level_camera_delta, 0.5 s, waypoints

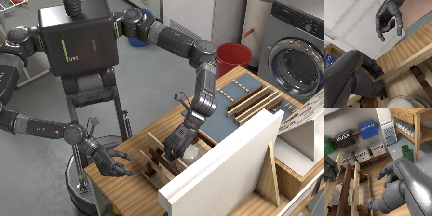R -140 1098 766, 80 57 18, 22 0 -98, 30, tips 15 16 124, 15 78 126, 7 44 74, -10 40 66, -21 39 60. L 16 1080 797, -8 99 -7, 74 10 66, 3, tips 15 -39 124, 23 -57 126, 7 -57 125, -10 -43 56, -22 -42 51. Base. Camera 2107, -2 72 69, 100 2 0

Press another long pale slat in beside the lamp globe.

R500500500500500500501t500500500i500501500m500500499r500500500l500500500 L500503502500500499497t502484494i498510496m498508496r500500500l500500500
